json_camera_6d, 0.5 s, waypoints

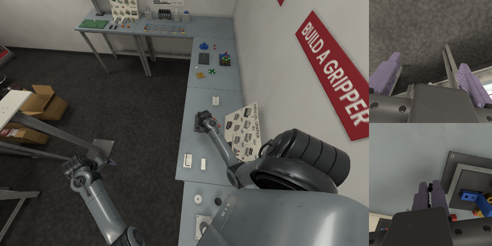R 122 57 943, 0 45 89, -25 -86 44, 9. L -440 266 688, 0 45 89, 64 -69 35, 94. Base. Camera 1851, 0 -45 -89
{"right": {"position": [0.122, 0.057, 0.943], "rotation": [-0.967, 0.225, -0.118, -0.254, -0.862, 0.439], "gripper": 0.009}, "left": {"position": [-0.440, 0.266, 0.688], "rotation": [-0.772, -0.567, 0.287, 0.635, -0.689, 0.349], "gripper": 0.094}, "base": [0.000, 0.000, 0.000]}

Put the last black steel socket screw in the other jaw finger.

{"right": {"position": [0.146, -0.010, 0.967], "rotation": [-0.994, -0.096, 0.048, 0.107, -0.886, 0.451], "gripper": 0.000}, "left": {"position": [-0.440, 0.266, 0.688], "rotation": [-0.772, -0.566, 0.288, 0.635, -0.689, 0.349], "gripper": 0.094}, "base": [0.000, 0.000, 0.000]}
